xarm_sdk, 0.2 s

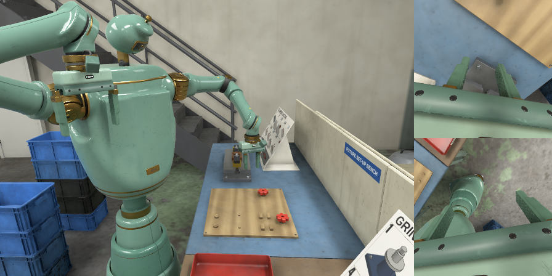R 328 -291 451, 0 0 -100, 0 -100 0, 110. L 299 450 89, 0 0 -100, -59 -81 0, 47. Base. Camera 925 -584 588, -63 73 -28, 76 64 -4
right.set_servo_cartesian([328.4, -291.4, 450.6, 179.9, -0.2, 0.0])
right.set_gripper_position(850)
left.set_servo_cartesian([298.6, 449.9, 89.0, 179.8, 0.1, -36.3])
left.set_gripper_position(362)
base.move(0.0, 0.0, 0.0)

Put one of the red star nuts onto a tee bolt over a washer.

right.set_servo_cartesian([328.1, -291.5, 450.6, 180.0, -0.2, 0.0])
left.set_servo_cartesian([341.5, 418.5, 83.6, 179.8, 0.1, -31.3])
base.move(0.2, -0.1, 0.0)
